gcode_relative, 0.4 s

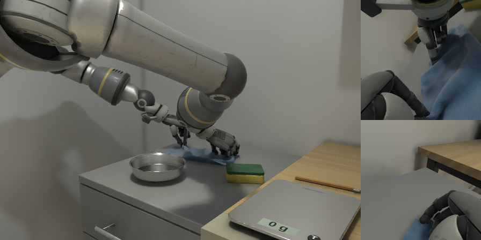R 792 -137 731, 48 23 -85, 43 -90 1, 29, tips 14 11 103, 13 69 103, 6 37 62, -8 35 54, -18 33 50. L 761 7 741, 20 -13 -97, -56 79 -23, 0, tips 10 -32 105, 14 -42 105, 5 -38 53, -8 -36 47, -18 -35 43. Camera -64 -654 1046, 76 62 -20, 63 -77 0

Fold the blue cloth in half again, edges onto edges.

T1 G91 G1 X2.4 Y-3.5 Z-0.1 A0.0 B0.0 C0.0 S11.9
T1 M100 (thumb) 1.2 16.9 -0.4
T1 M100 (index) 1.1 -13.7 1.0
T1 M100 (middle) 0.0 0.0 -3.2
T1 M100 (ring) 0.1 -0.8 -0.8
T1 M100 (little) 0.3 0.0 -2.1
T2 G91 G1 X0.0 Y0.0 Z0.0 A0.0 B0.0 C0.0 S0.1
